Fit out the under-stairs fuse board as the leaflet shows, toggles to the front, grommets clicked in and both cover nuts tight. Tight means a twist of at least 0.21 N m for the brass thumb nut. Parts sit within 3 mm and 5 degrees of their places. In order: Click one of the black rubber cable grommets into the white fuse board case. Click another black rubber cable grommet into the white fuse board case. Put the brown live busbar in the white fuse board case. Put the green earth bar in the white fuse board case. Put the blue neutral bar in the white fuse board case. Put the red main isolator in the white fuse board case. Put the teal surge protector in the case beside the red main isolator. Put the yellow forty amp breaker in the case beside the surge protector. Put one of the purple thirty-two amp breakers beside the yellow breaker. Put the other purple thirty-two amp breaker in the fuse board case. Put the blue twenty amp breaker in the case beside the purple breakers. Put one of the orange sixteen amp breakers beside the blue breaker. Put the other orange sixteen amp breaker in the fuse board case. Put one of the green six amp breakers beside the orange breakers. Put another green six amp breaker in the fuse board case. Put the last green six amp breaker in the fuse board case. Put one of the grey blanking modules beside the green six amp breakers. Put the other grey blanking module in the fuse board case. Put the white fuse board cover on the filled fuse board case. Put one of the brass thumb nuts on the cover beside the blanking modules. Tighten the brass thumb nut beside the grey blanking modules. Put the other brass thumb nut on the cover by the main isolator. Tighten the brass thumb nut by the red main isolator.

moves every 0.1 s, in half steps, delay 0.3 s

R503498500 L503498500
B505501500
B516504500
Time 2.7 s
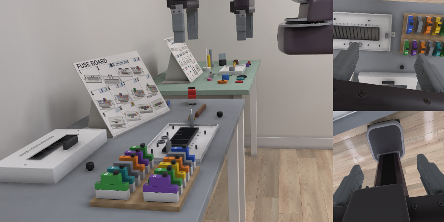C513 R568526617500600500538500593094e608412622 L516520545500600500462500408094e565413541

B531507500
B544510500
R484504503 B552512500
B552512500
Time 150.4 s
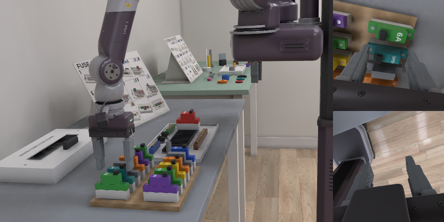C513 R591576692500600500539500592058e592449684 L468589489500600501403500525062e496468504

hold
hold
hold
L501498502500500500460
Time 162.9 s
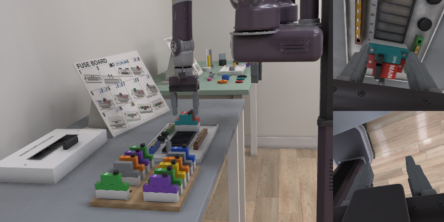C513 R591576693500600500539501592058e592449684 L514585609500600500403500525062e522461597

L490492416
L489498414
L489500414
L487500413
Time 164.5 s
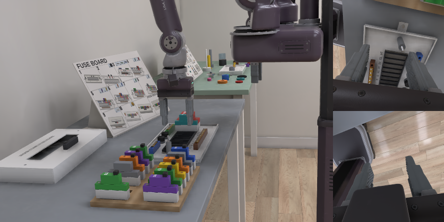C513 R591576692500600500539501592058e592449684 L506578543500600501403500525062e501452542

L491500414
L489500414
L487498413
L489498414
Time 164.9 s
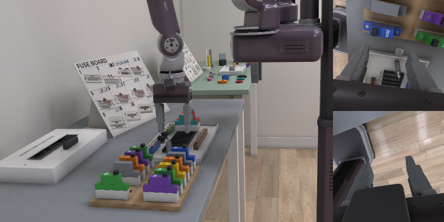C513 R591576692500600500539501592058e592449684 L504579527500600501403500525062e501452528

L489498414
L490500416
L489504414
L487512418
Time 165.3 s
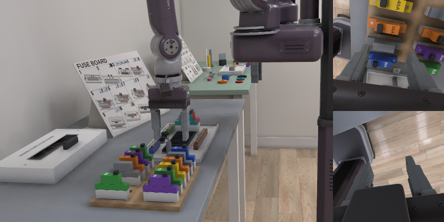C513 R591576692500600500539500592058e592449684 L502578509500600501403500525062e505451513

L491534444
L495554470
L498556489
L499544496
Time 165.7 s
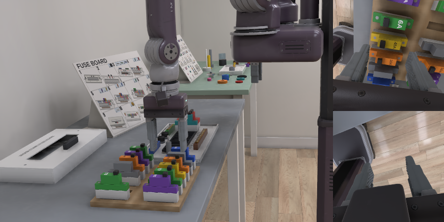C513 R591576692500600500539500592058e592449684 L499581493500600500403500525062e508454501

L500528500
Re501500502 L501516502e504520505
L501508502
hold
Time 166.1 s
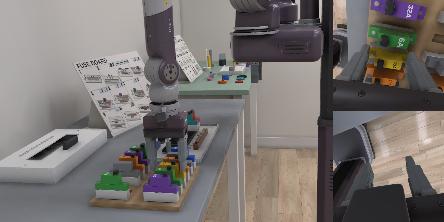C513 R591576692500600500539500592058e592449684 L499591491500600500403500525062e506464496

L500498500
hold
L500498500500500500460
L500498500500500500460
L500498500500500500460
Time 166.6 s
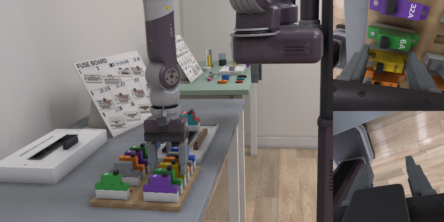C513 R591576692500600500539500592058e592449684 L499593491500600500403500525062e506466496

L502500499500500500490
L502500499500500500490
L500500500500500500490
hold
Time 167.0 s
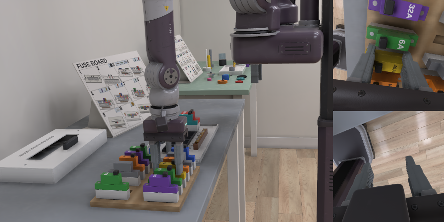C513 R591576692500600500539500592058e592449684 L499593491500600500403500525044e506466497

hold
L503494500
L503490500
L501482502
L501472502
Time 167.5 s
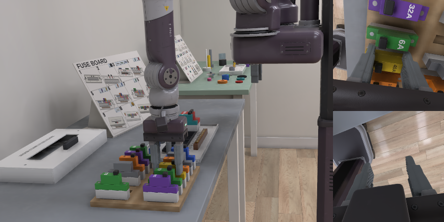C513 R591576692500600500539500592058e592449684 L499593491500600500403500525044e506466497

L501462502e516468512
L500454500
L501450502
L501448502
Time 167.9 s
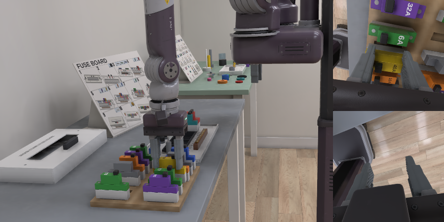C513 R591576692500600500539500592058e592449684 L499588491500600500403500525044e507463497

L503448503
L501450507
L501464523
L502484541
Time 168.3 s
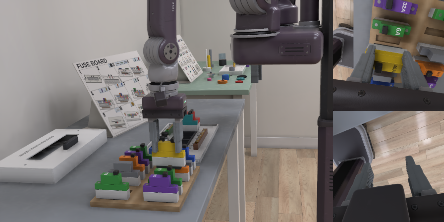C513 R591576692500600500539500592058e592449684 L499578492500600500403500525044e511454501

L502496551
L502498554
L503498555
L503498555
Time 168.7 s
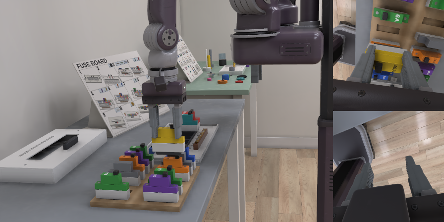C513 R591576692500600500539500592058e592449684 L499572498500600499403500525044e513447506

L502498554
L504498553
L502500554
L502498554
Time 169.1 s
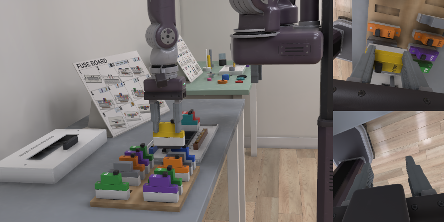C513 R591576692500600500539500592058e592449684 L500572509500600500403500525044e510446513

L501498555
L499498554
L502498554
L502498554
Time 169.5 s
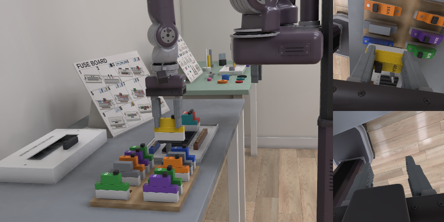C513 R591576692500600500539500592058e592449684 L500572521500600500403500525044e507445522

L501496552
L501496552
L500496551
L500496551
